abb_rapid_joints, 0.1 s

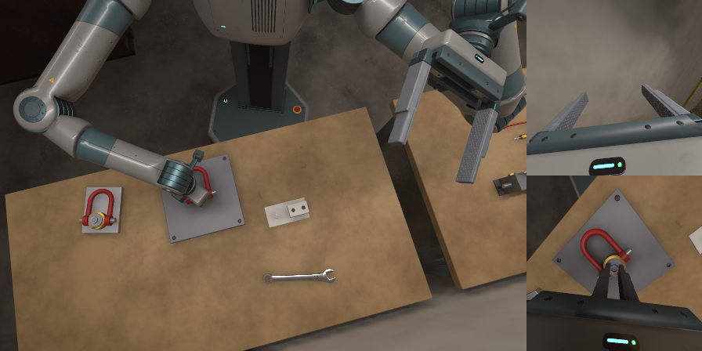R joints 79 31 -95 107 -103 82 -74, 552 -116 935, 0 0 -100, 48 88 0, 18. L joints 66 57 0 140 64 -92 -116, 533 343 1518, 97 -23 -7, -19 -90 40, 128. Torso joints 813. Camera 694 118 1976, -22 -3 -98, -13 99 0
T_ROB_R: MoveAbsJ [78.5,31.4,-95.5,107.4,-102.9,82.0,-73.8], vmax, fine, tool0;
T_ROB_R: g_MoveTo 18.0;
T_ROB_L: MoveAbsJ [66.5,56.7,0.2,139.5,63.6,-91.5,-116.1], vmax, fine, tool0;
T_ROB_L: g_MoveTo 128.0;
Set_torso [812.8];

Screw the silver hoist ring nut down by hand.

T_ROB_R: MoveAbsJ [76.3,31.6,-92.4,107.3,-104.0,84.3,-39.9], vmax, fine, tool0;
T_ROB_R: g_MoveTo 0.0;
